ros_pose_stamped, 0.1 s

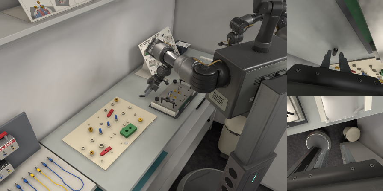R 427 -253 200, 0 0 -100, 50 -87 0, 44. L 587 275 35, 21 49 -84, -92 39 0, 25. Base. Camera -552 832 1043, 70 -33 -63, -43 -90 0
right_pose: {position: {x: 0.4274, y: -0.2527, z: 0.2003}, orientation: {x: 0.966, y: 0.258, z: 0.000, w: 0.001}}
right_gripper: {position: 0.0438}
left_pose: {position: {x: 0.5869, y: 0.2753, z: 0.0354}, orientation: {x: -0.528, y: 0.801, z: 0.155, w: 0.234}}
left_gripper: {position: 0.0250}
base: {forward: 0.0000, left: 0.0000, turn_left: 0.000}

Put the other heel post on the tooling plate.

right_pose: {position: {x: 0.4275, y: -0.2522, z: 0.2005}, orientation: {x: 0.966, y: 0.258, z: -0.001, w: 0.001}}
left_pose: {position: {x: 0.5908, y: 0.2856, z: 0.0202}, orientation: {x: -0.529, y: 0.801, z: 0.154, w: 0.234}}
